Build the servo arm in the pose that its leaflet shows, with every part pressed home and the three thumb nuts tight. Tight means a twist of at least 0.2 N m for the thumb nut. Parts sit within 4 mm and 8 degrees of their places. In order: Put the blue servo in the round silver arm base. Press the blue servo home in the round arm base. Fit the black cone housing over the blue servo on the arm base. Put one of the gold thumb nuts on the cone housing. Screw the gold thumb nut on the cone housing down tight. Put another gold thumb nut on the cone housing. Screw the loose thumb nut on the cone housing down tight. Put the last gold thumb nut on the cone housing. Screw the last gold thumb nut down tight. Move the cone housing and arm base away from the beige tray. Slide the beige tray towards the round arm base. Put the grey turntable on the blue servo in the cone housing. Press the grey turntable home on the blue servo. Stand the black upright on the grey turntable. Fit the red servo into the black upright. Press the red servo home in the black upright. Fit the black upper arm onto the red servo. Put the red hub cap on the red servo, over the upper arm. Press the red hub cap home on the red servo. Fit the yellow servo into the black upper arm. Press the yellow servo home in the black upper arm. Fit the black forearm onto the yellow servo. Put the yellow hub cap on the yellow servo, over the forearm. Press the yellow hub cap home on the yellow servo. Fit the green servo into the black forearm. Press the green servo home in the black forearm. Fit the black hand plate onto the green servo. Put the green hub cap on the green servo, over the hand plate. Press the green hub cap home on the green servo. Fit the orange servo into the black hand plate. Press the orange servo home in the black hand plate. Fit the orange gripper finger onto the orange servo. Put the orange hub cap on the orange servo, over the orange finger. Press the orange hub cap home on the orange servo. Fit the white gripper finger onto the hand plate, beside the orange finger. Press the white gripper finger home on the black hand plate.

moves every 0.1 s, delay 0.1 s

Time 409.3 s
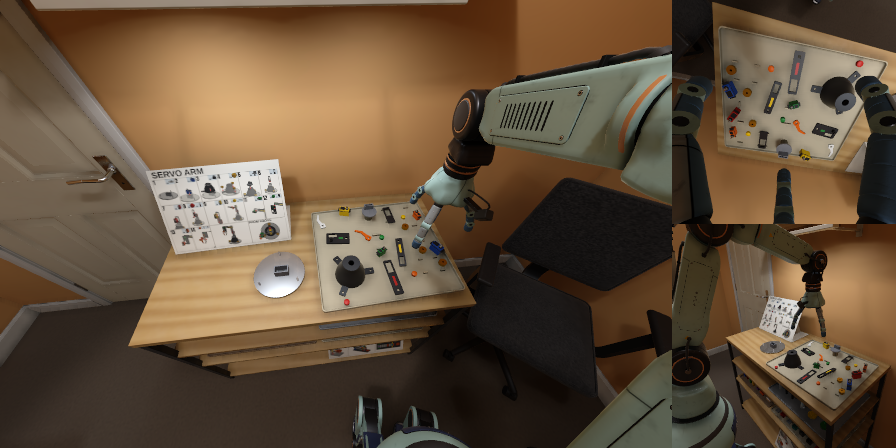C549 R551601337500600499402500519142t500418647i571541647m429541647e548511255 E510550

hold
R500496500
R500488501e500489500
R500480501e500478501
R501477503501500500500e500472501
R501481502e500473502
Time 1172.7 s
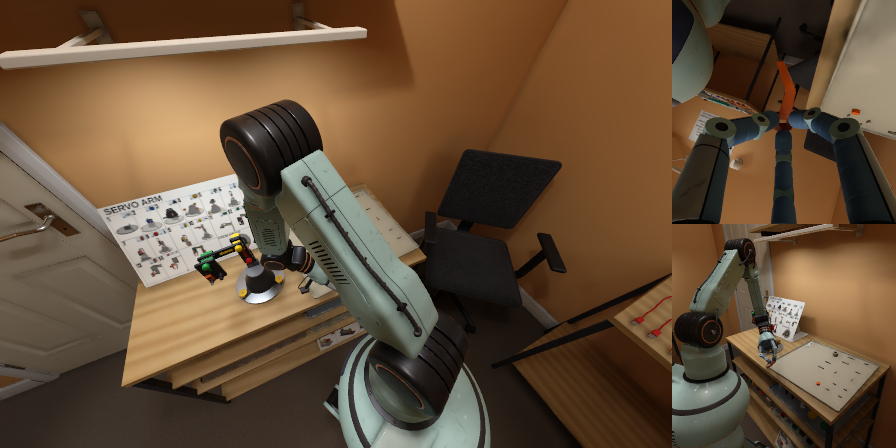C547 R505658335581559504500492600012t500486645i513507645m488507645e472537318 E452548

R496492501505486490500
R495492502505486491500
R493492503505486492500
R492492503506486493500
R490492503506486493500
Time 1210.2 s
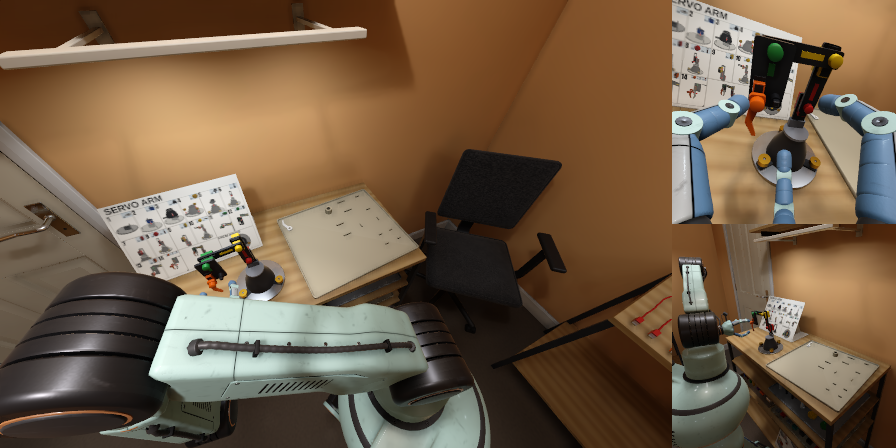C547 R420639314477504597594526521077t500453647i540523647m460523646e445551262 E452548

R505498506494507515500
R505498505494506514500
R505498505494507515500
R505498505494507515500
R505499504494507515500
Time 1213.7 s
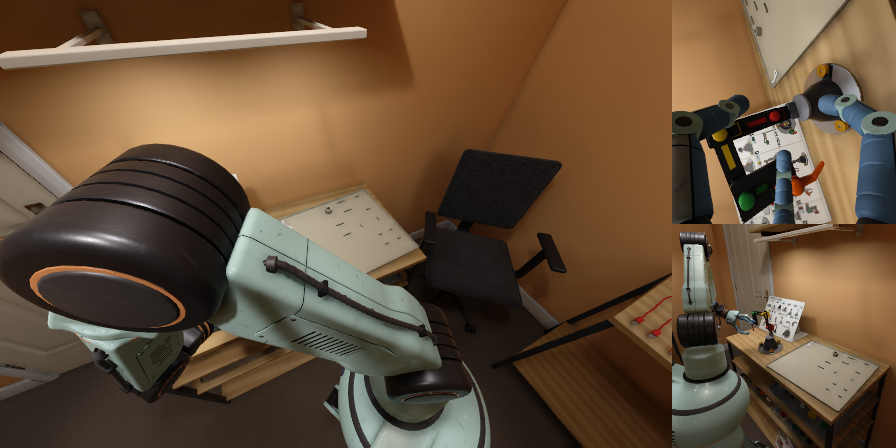C547 R432637319521552583442575467077t500453647i540523647m460523646e462529274 E452548

R500499498498510513500
R500499498498511514500
R499499498498511514500
R499498498498512514500
R499498497498512514500
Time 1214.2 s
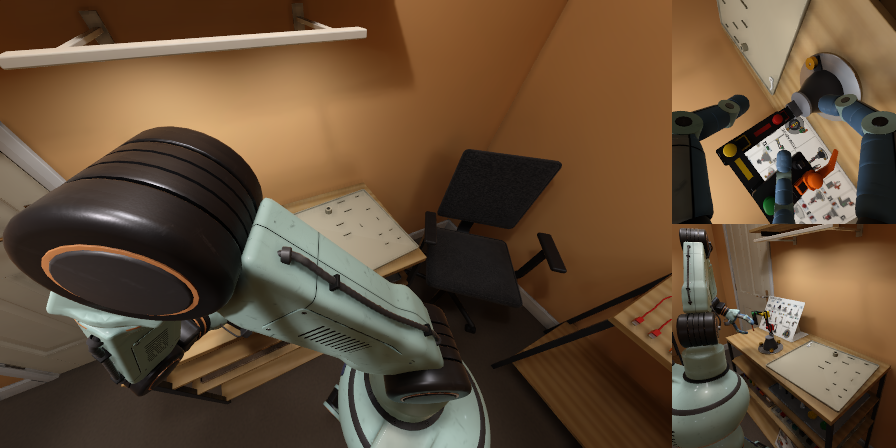C547 R432637318522560577420556479077t500453647i540523647m460523646e465527275 E452548

R499498497498511513500
R498498498498511513500
R498498498498512513500
R498498497498512514500
R497497497498512514500
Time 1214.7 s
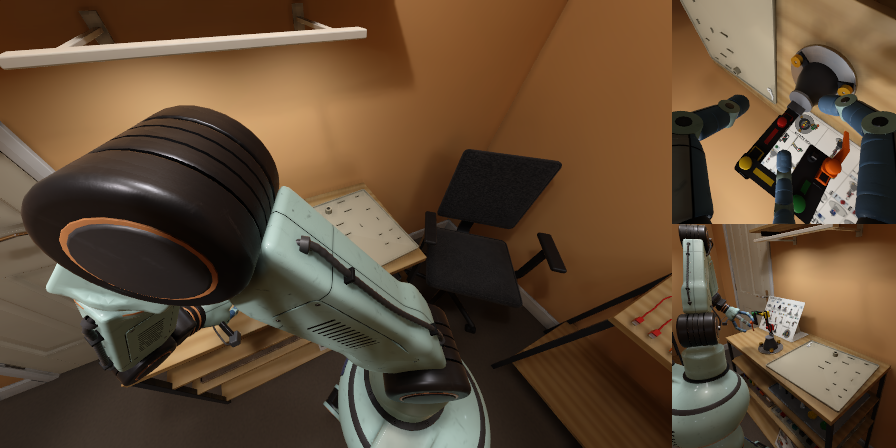C547 R431636316522568570406533498077t500453647i540523647m460523646e469524277 E452548

R497497497498512513500
R497497497498512512500
R497497497498512512500
R496497497498512512500
R496497497498512512500
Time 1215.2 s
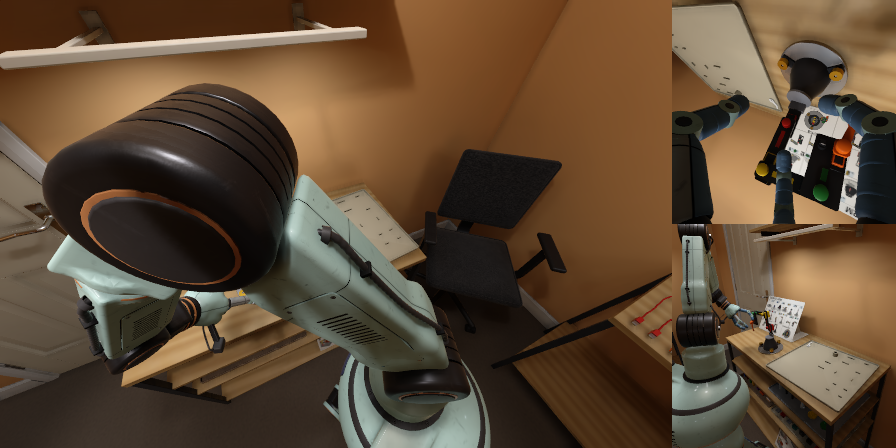C547 R430635314520575563402509520077t500453647i540523647m460523646e473521278 E452548

R496496497498512512500
R496496497498512512500
R496496497498512512500
R496496497497512512500
R495496497497513511500
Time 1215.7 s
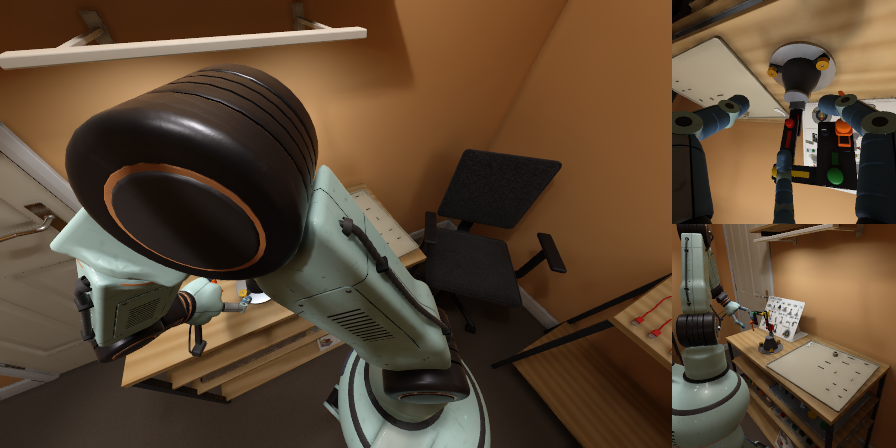C547 R427633312515582556410488542077t500453647i540523647m460523646e477519278 E452548

R495495497497513511500
R495495497498513511500
R495494497498513511500
R494495498497512511500
R494494498497513512500
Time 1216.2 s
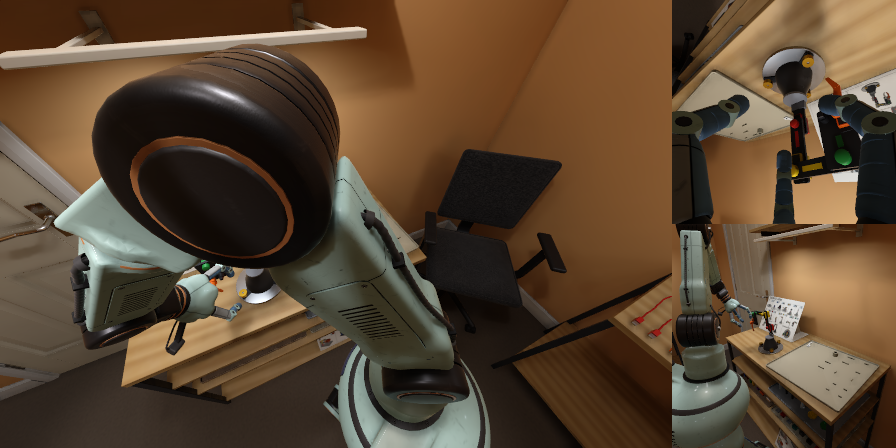C547 R424630310511587549428473564077t500453647i540523647m460523646e480517279 E452548

R494494497497514511500
R494494497497513510500
R494493497497513511500
R494493497496513511500
R494493498496513510500
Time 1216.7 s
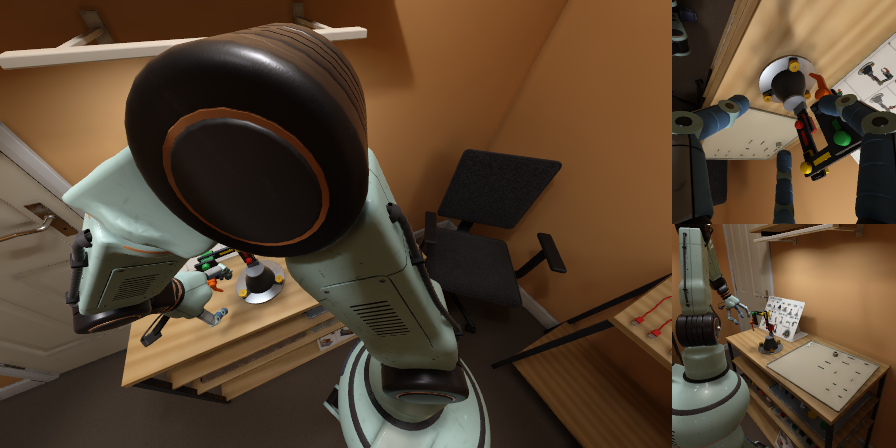C547 R420627309503591542453464581077t500453647i540523647m460523646e485515280 E452548

R493492498496514510500
R493492499497513510500
R492495505497511509500
R490498512497509507500
R487502522498506505500
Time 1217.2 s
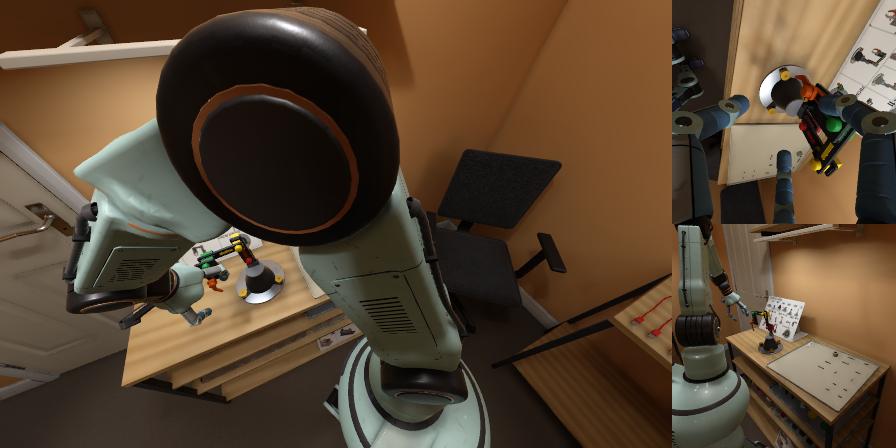C547 R416624309496593536481464591077t500453647i540523647m460523646e488513281 E452548

R485506530499504503500
R486509530
R490511525
R495509515
R497506507
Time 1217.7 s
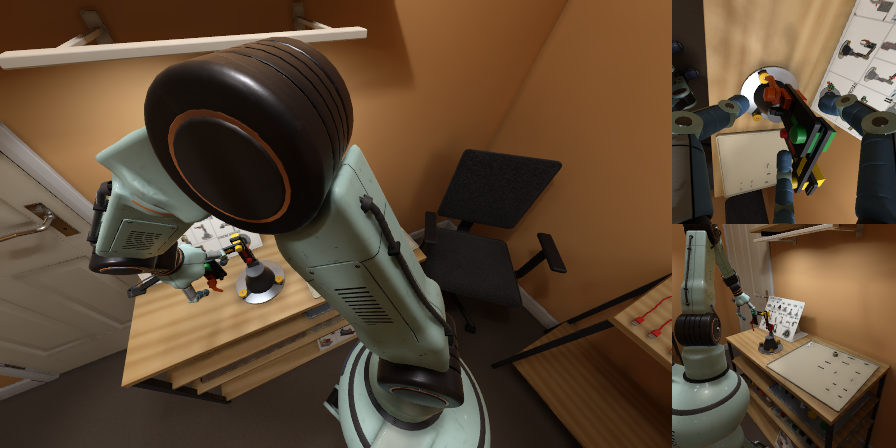C547 R409628323495594535487465593077t500453647i540523647m460523646e482517286 E452548

hold
R500501501
hold
hold
R500504500
R500508501
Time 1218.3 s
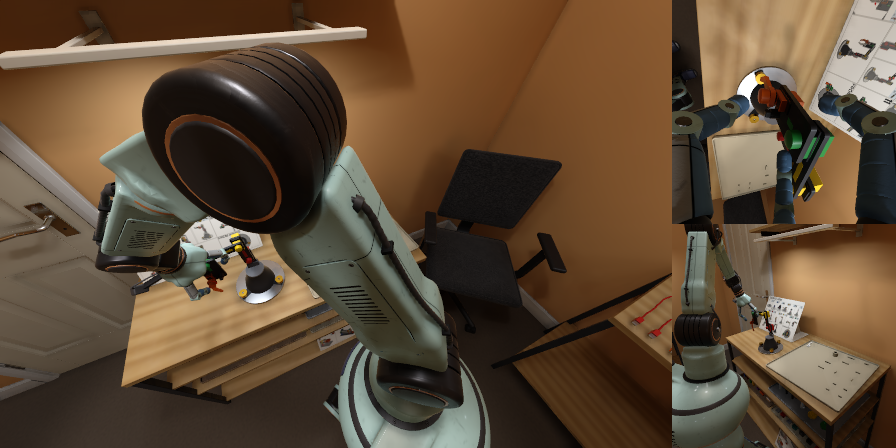C547 R409629324494594535487465593077t500453647i540523647m460523646e480518287 E452548

R500512504
R500515505
R499514504
R499510503
R500505502
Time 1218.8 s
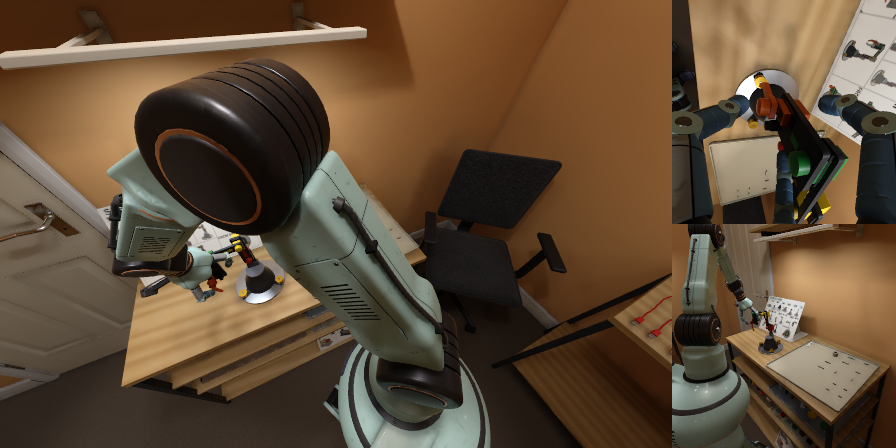C547 R409636326494594535487465593077t500453647i540523647m460523646e477520288 E452548

hold
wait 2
Rt500505500i496498500m504497500
hold
Rt500505500i496498500m504497500
Rt500505500i496497500m504498500
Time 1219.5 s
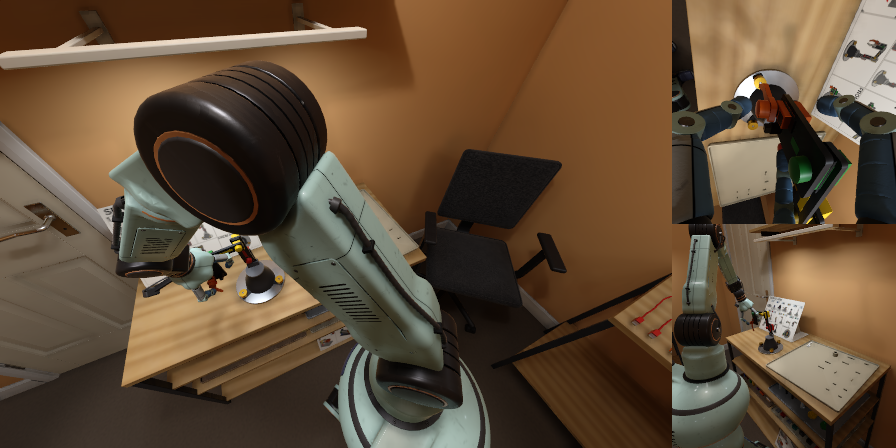C547 R409637327494593535487465593070t500457647i538522647m463521647e476521289 E452548

Rt500505500i496497500m504498500
Rt500505500i495497500m504498500
Rt500506500i495498500m504498500
Rt500501500i495498500m504498500
Ri495497500m504498500
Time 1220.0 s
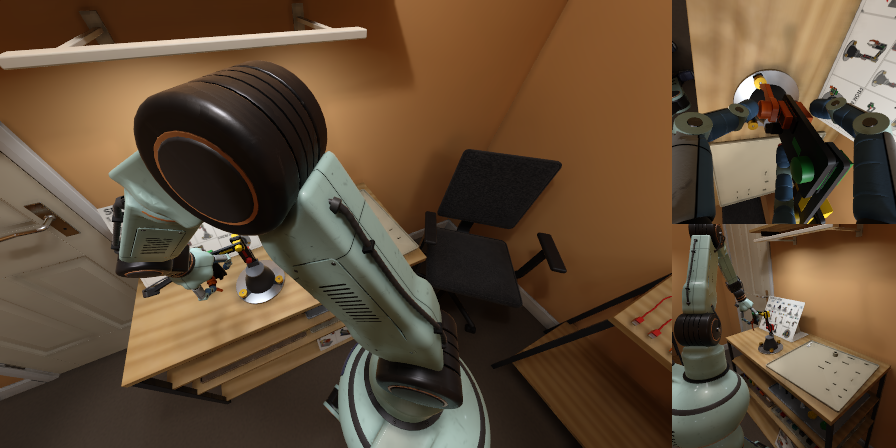C547 R409637327494594535487465593057t500464647i532518647m468518647e476521289 E452548

Ri499500500m504498500
Rt500506498i495497498m505497498
Rt500517495i483491493m516491494
Rt500527490i470483484m529484485
Rt500531486i463480478m537479478
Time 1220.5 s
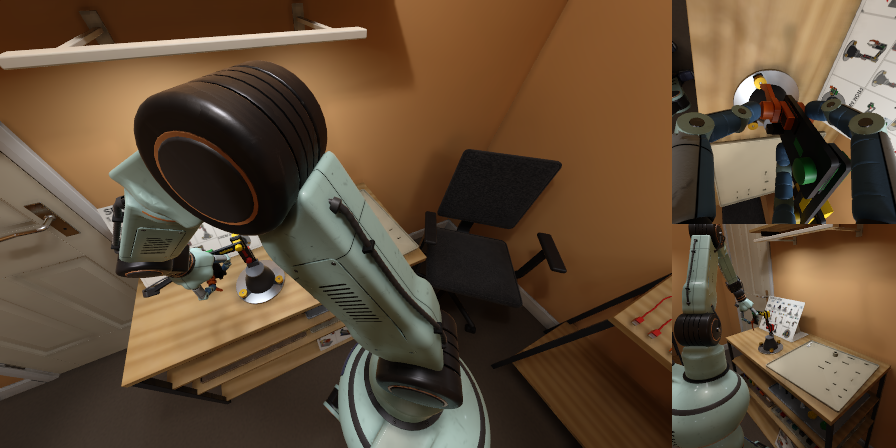C547 R409637327494594535487465593048t500468646i528514646m471517646e476521289 E452548

Rt500528487i465482479m537478477
R500500500500500500500
Rt500526488i465483479
Ri465484479
R500499500500500500500
hold
Rm537480477
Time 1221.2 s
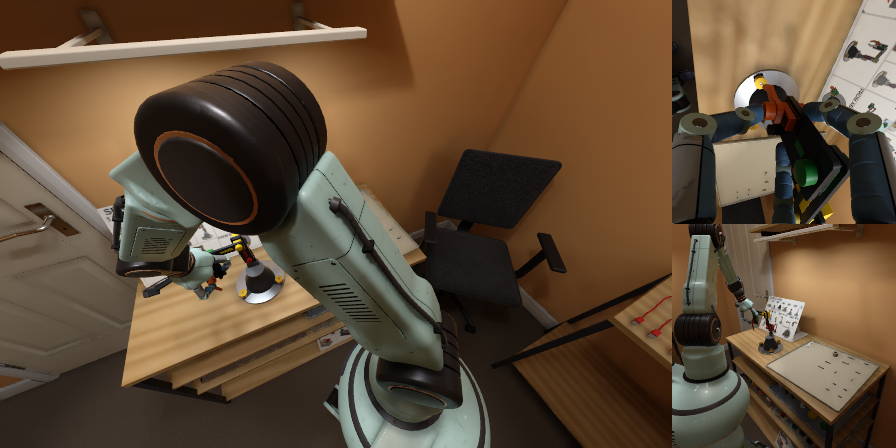C547 R409637326494594534486465593045t500470645i526514645m471516646e476521289 E452548

Ri465485480
R500500500i464485480
hold
hold
hold
Ri464485479m538480476
hold
Ri464486479
hold
Ri463486479
hold
hold
Ri463486479
hold
Rt500525489
Ri463487479
hold
Rt500524489m538480477
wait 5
Rm538481477
Rt500523490
Ri463488480
hold
hold
Ri462488479m538481476
hold
hold
hold
Rt500522490
Rt500517493i472487486m531485484
Rt500506498i489497497m511494497
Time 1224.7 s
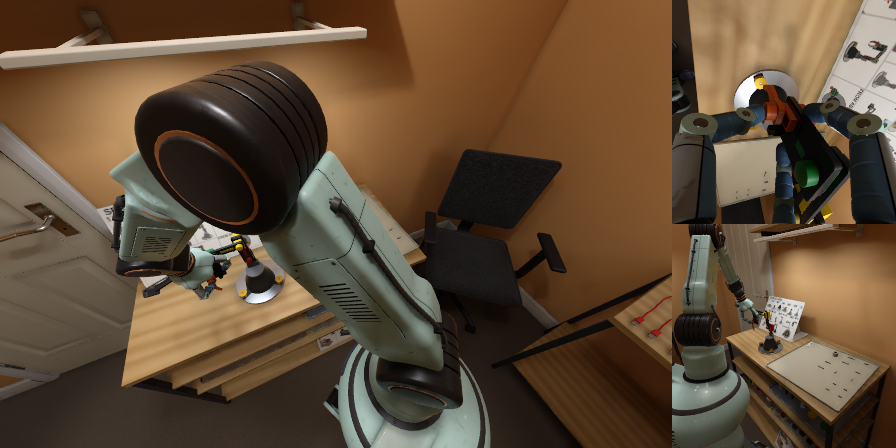C547 R409637326494594534486465593045t500471645i526515645m471516646e476521289 E452548

Rt500499500i501501500m499500500
Rt500497500i502502500m498501500
Rt500496500i503503500m496502500
Rt500482501i515510501m486508500
Rt500481501i519512500m485509500
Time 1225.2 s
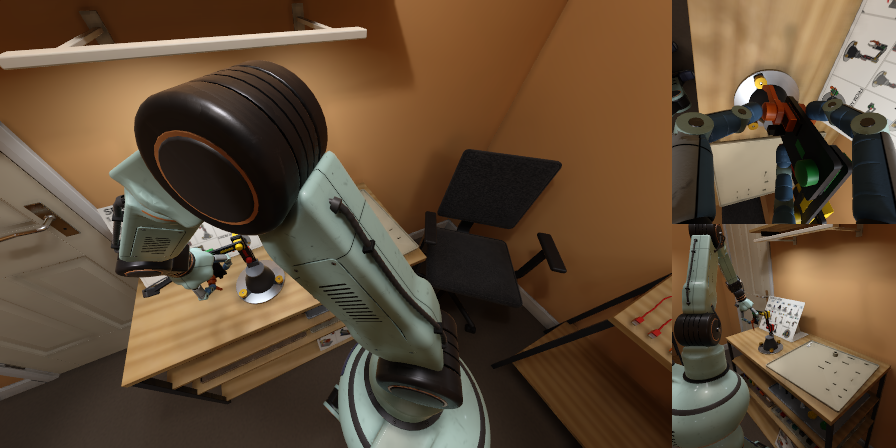C547 R409637326494594535486465593055t500466645i530517646m467519646e476521289 E452548

Ri513508500m490506500
Rt500495500i505502500m497502500
hold
hold
Ri499500500
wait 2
R499498500
R499495499
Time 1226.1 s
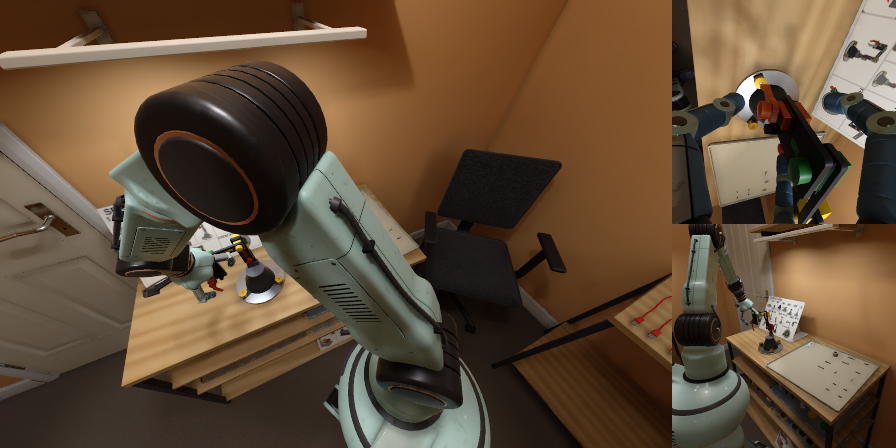C547 R409637326494594535486465593087t500449646i545526646m455526647e476521289 E452548

R500488495
R501479492
R502469489
R503463487
R502467488
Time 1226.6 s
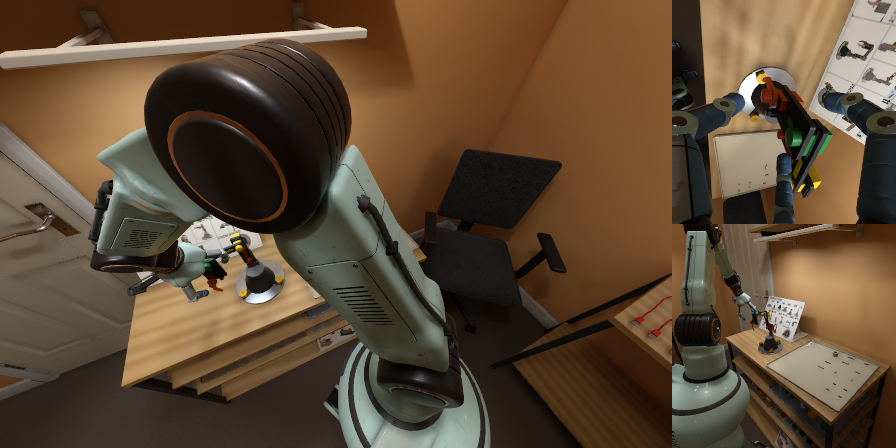C547 R409625323494594535486465593087t500449646i545526646m455526647e481517286 E452548

R501477491
R500488496
R500496499
hold
hold
R505500502499499499500t500512500i490494500m510494500
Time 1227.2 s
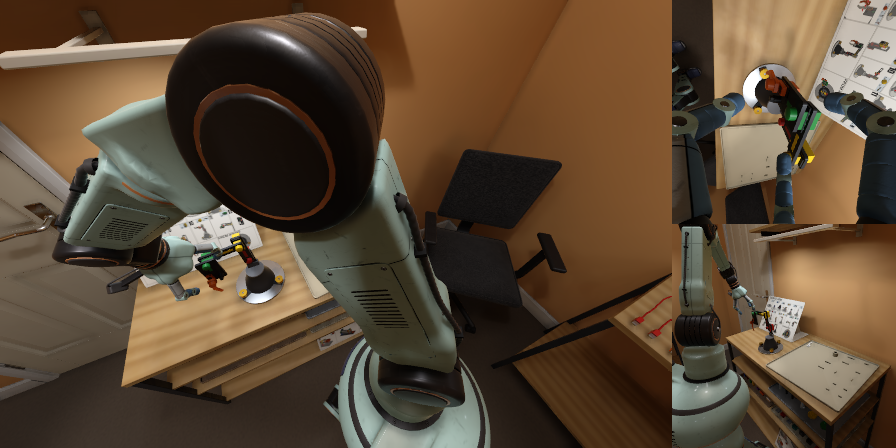C547 R410617319494594535486465593087t500449646i545526646m455526647e487514284 E452548

R512499505499498499500
R522497509499496499500t500512500i490494500m510494500
R532496512498494498500t500512500i490494500m511494500
R539495514497492497500t500512500i490494500m511494500
R544495516497491496500t500512500i490494500m511494500
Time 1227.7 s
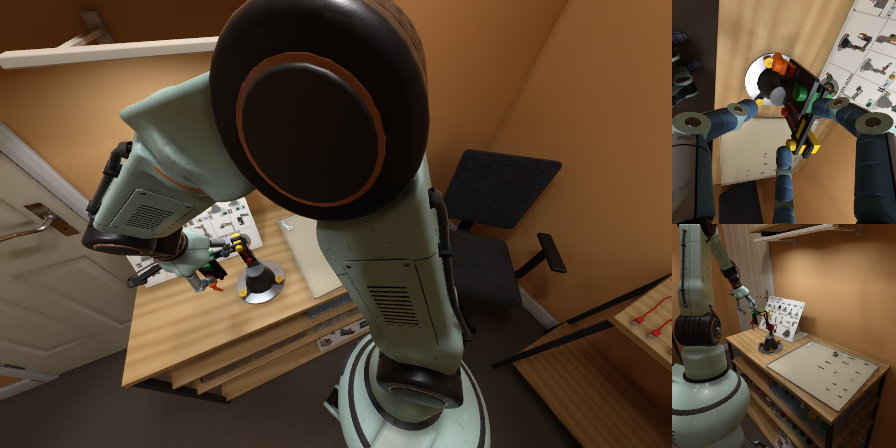C547 R419616323494595532480467592058t500464647i533519647m467519647e495511284 E452548

R546495518498491496500t500505500i490494500m510494500
R545495518498491496500t500505500i496497500m505497500
R545495518497491495500i495497500m504498500
R545495518497491495500t500507498i492496497m508495497
R544497518498491496500t500501500i498499500m501499500
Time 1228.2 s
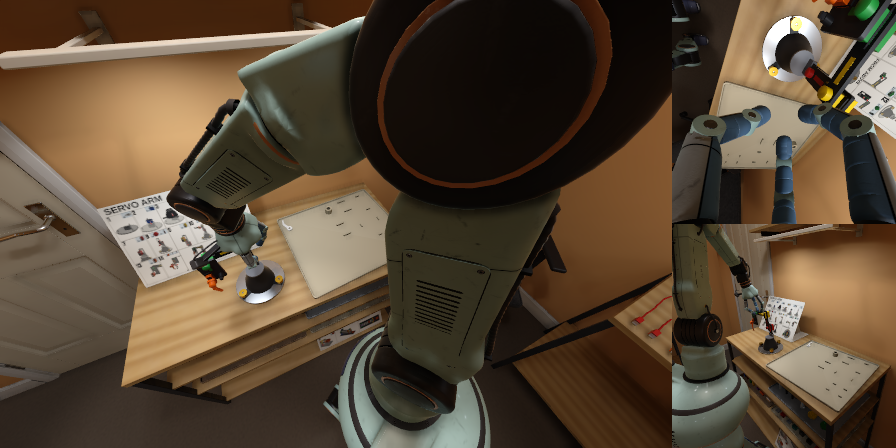C547 R443613332495596526462474589031t500477647i521512647m480512647e512506281 E452548

R538500519498491496500
R528506523497491496500
R516512528497491497500
R503521532498490497500
R495527535498490497500
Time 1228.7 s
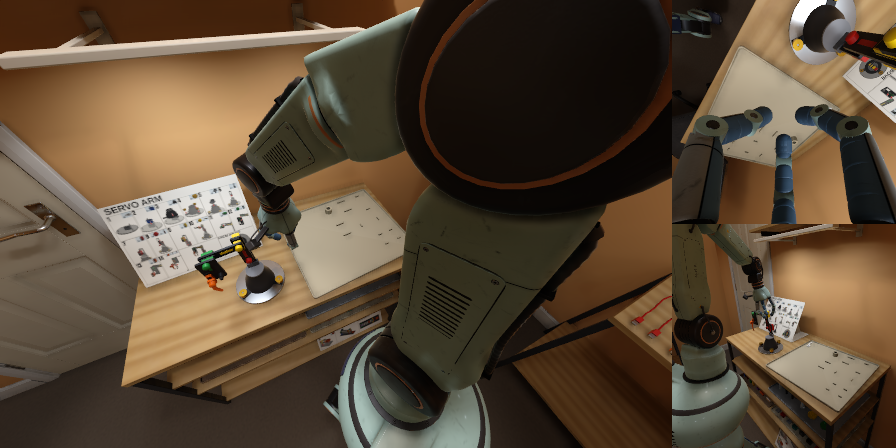C547 R461615343496598519446482582027t500478646i519511647m481511647e515506280 E452548

R490530536498491497500
R489531536498491497500
R489531536498490498500
R489532537497490498500
R488532537497490498500
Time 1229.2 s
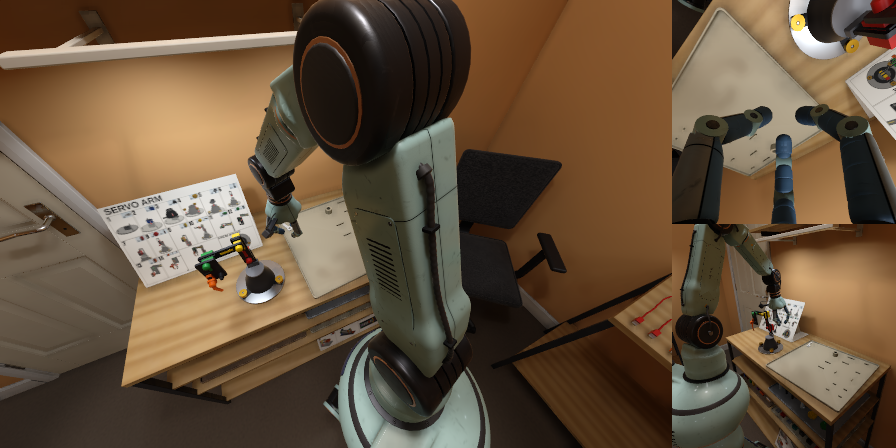C547 R457631363498599513430489571028t500478646i519511647m481511647e500514301 E452548

R488532538498490499500
R488532538498490499500
R488532537498490499500
R488531537498490499500
R489531537498490499500
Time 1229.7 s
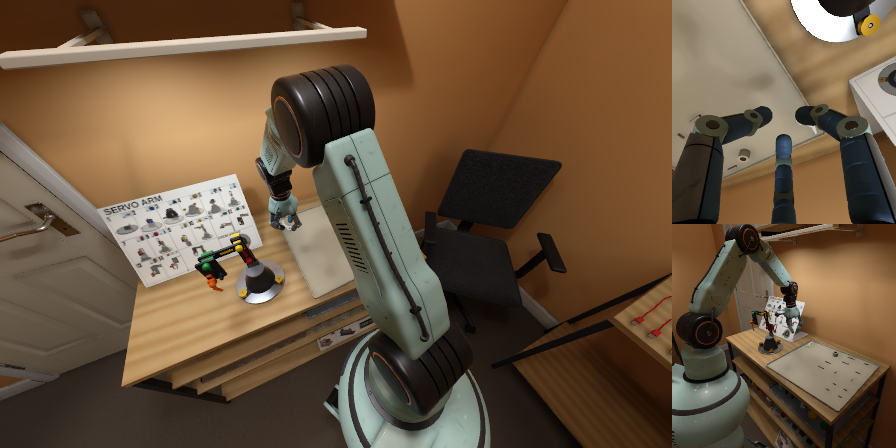C547 R451649383499600506418496557028t500478646i519511647m481511647e488530323 E452548

R489532537497490500500
R488531536497490500500
R490527532498491499500
R491524527499493500500
R493517520500495500500
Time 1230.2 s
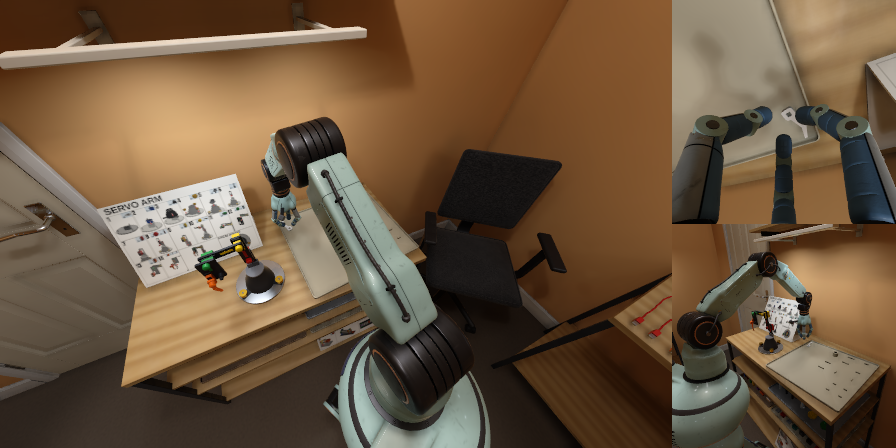C547 R445665402500600500409500541028t500478646i519511647m481511647e482553340 E452548

R496510512500496500500
R498505505
hold
hold
hold
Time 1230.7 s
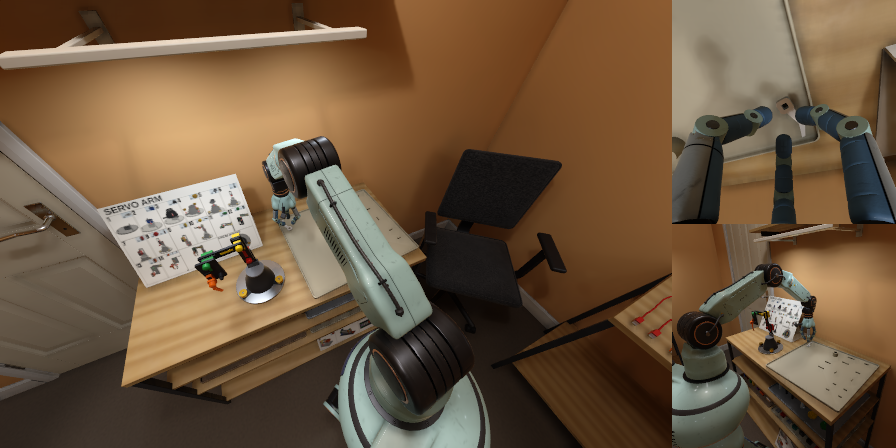C547 R443670409500600499406501535028t500478646i519511647m481511647e480563345 E452548

R500500501500502500500
R500500501500505500500
R500501500500509500500
R500501500500513500500
R500502500500515500500
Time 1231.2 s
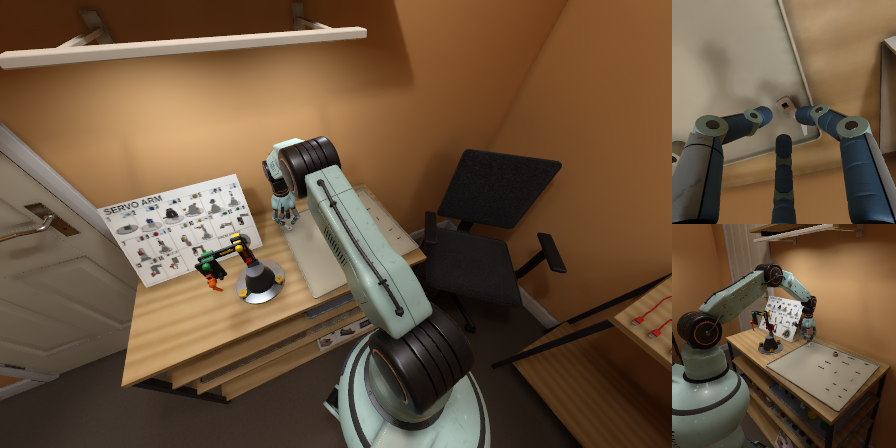C547 R443671409500600499409501542028t500478646i519511647m481511647e480563345 E452548

R499502501500517500500
R499502500500518500500
R500502500500518500500
R500502500500517500500
R500502500500517500500
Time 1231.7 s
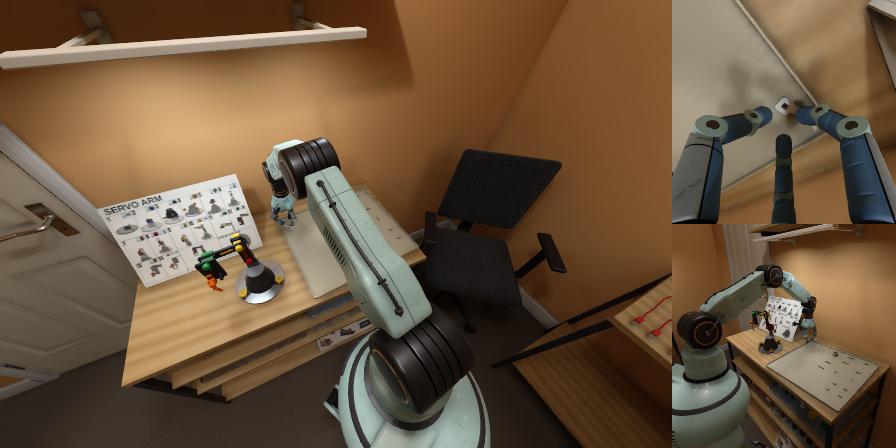C547 R443672409500600499428501569028t500478646i519511647m481511647e480564345 E452548

R500502500500518500500
R500502501501518500500
R500502501501518501500
R500502500500518501500
R500501500500517500500
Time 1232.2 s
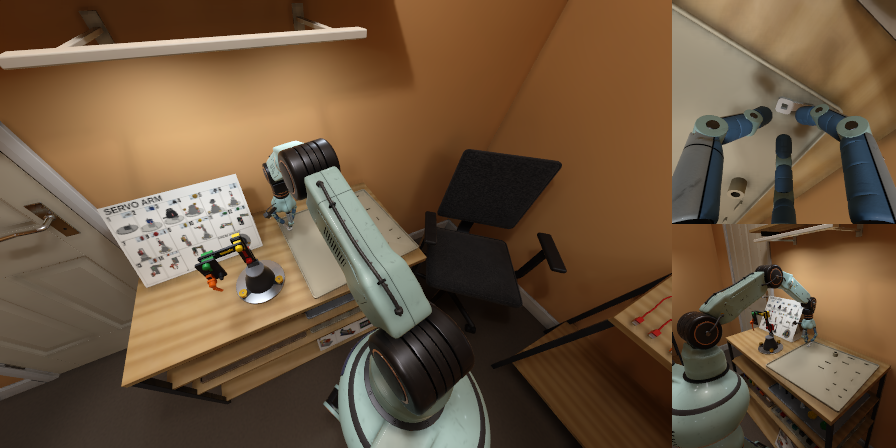C547 R443673409500600500455500589028t500478646i519511647m481511647e480564345 E452548

R500502500500517500500
R500502500500518500500
R500502501500518500500
R500502501500517500500
R500502500500517500500
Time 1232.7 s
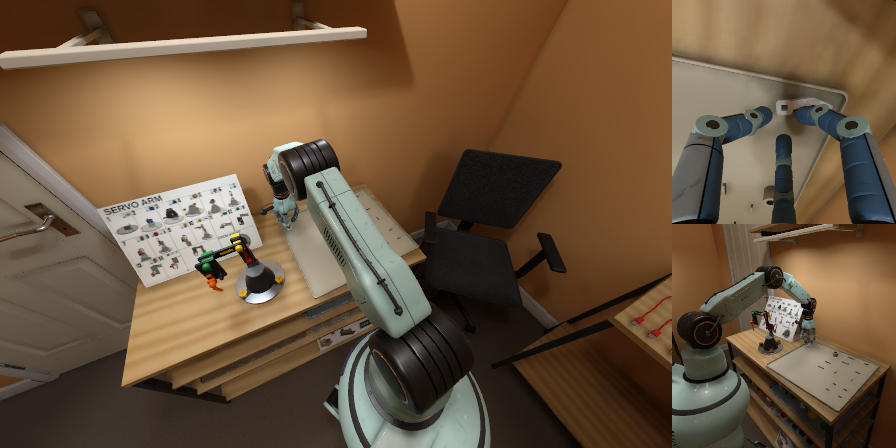C547 R443674409500600500488500599028t500478646i519511647m481511647e480565346 E452548

R500501500500518500500
R500501500500518500500
R500502500500518500500
R499502500500517501500
R499502501500517501500
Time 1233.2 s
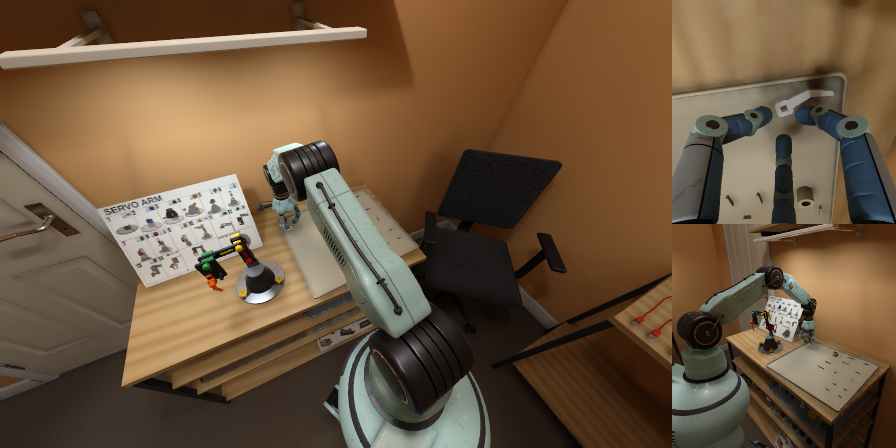C547 R443675409500600500522500598028t500478646i519511647m481511647e480566346 E452548

R500502501501518500500
R500502500501518500500
R500502500500517500500
R500502500500517500500
R500502500500518500500
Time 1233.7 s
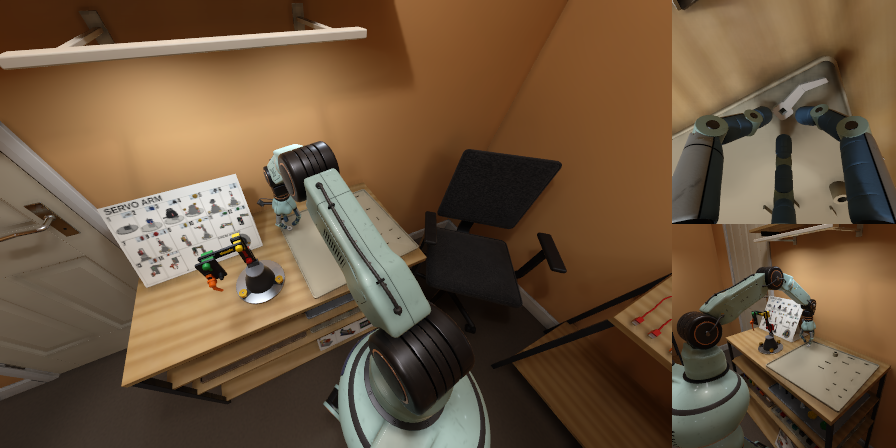C547 R443676410500600501553500585028t500478646i519511647m481511647e480566346 E452548

R500504500500516500500
R500506500500513500500
R500509500500510500500
R500511500500506500500
R500509501500503500500
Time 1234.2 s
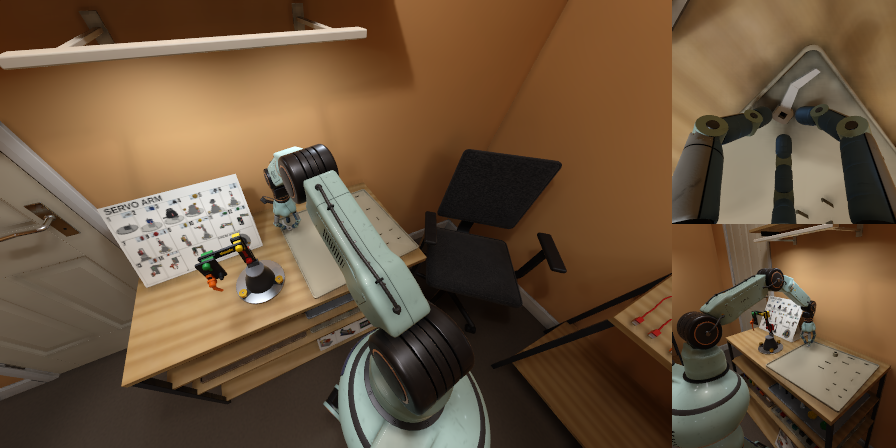C547 R443679410500600500574500567028t500478646i519511647m481511647e479568347 E452548

R499507501
hold
hold
hold
hold
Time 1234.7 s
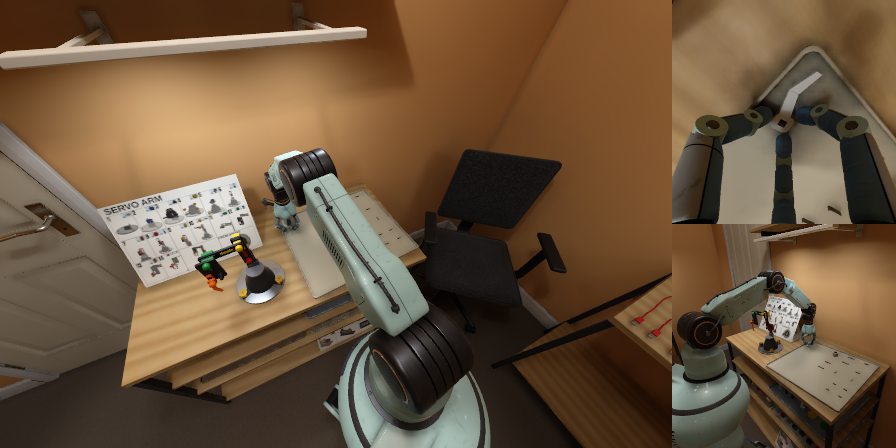C547 R443682410500600500576499565028t500478646i519511647m481511647e479570347 E452548

hold
R501501500
R501502499
R500502499
R500502500
R500503500500499500500
R500500500500500500500
hold
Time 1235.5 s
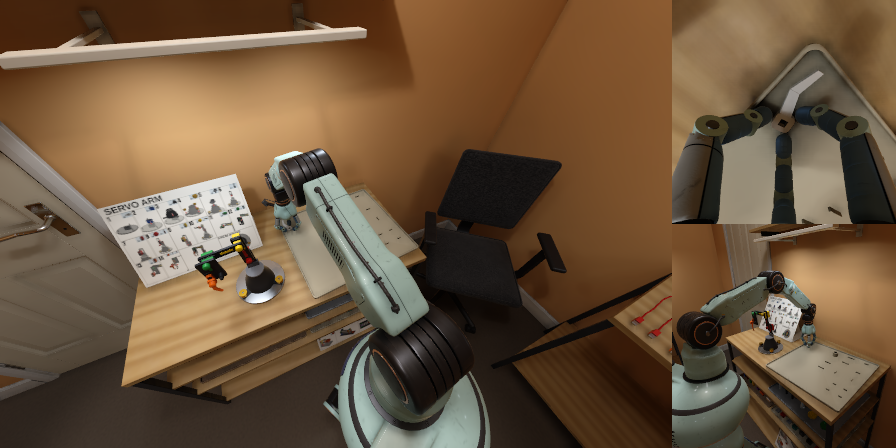C547 R443682410500600500576499566028t500478646i519511647m481511647e479571347 E452548

hold
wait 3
R500500501500499500500t500505500i496498500m505498500
R500501501
R500501500t500505500i496497500m505498500
Rt500501500i499499500m501499500
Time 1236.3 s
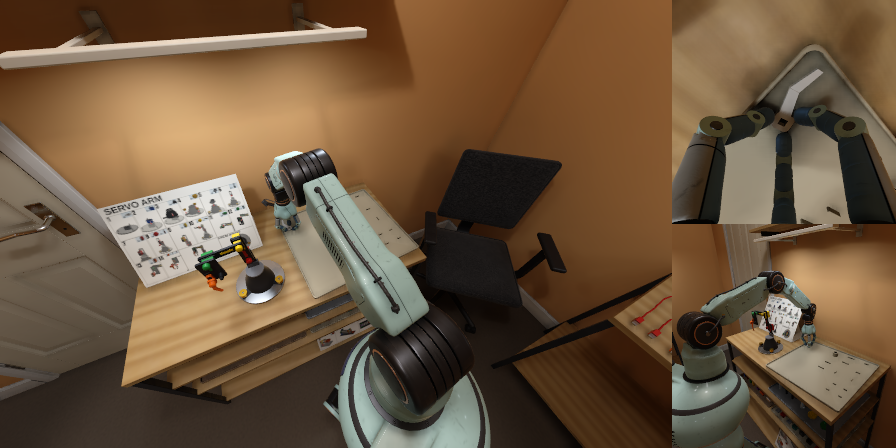C547 R443682410500600500575499566022t500481647i517510647m483509647e479571347 E452548

Rt500503498i494497497m505497497
Rt500505497i492496496m507495496
Rm507496496
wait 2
R500499500m506498498
R500496500
